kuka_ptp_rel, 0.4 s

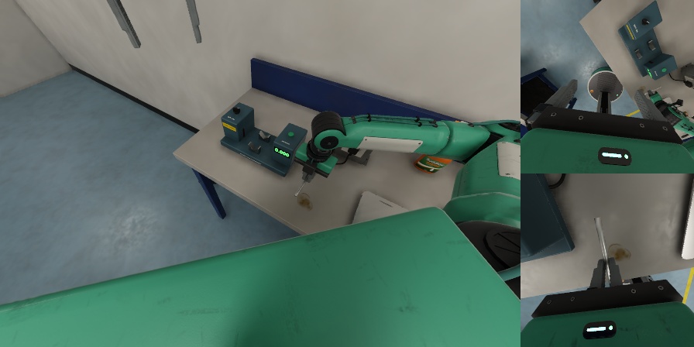R joints 69 61 -81 134 77 -91 121, 403 -242 108, 0 0 -100, -74 -67 0, 9. L joints 121 23 -91 83 117 -104 63, 576 78 473, 0 0 -100, 0 -100 0, 110. Torso joints 690. Camera 125 -16 609, 54 -12 -83, -21 -98 0

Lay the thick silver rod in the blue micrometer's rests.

R: PTP_REL {A1 6.98, A2 -7.53, A3 4.93, A4 -7.24, A5 8.96, A6 -7.04, A7 -0.89}
R: GRIP(0.2)
L: PTP_REL {A1 -0.02, A2 -0.01, A3 0.00, A4 -0.05, A5 -0.01, A6 0.00, A7 -0.04}
